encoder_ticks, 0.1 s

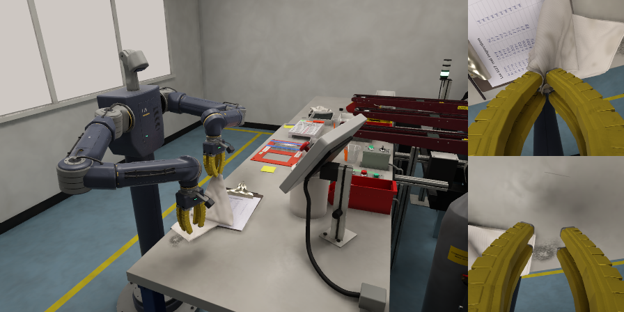R joints 79 69 -87 110 -128 102 34, 506 -441 967, 0 0 -100, -42 -91 0, 32. L joints 83 -2 -79 92 123 -120 118, 495 -171 1053, 1 -8 -100, -27 -96 8, 2. Camera 973 -1339 1661, -29 88 -38, 95 31 -3
2950,2834,1056,3298,593,3208,2437,32,2988,2020,1152,3098,3445,684,3393,2

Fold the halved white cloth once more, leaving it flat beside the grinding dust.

2914,2827,1058,3328,576,3182,2511,30,2999,2063,1151,3109,3484,651,3367,0
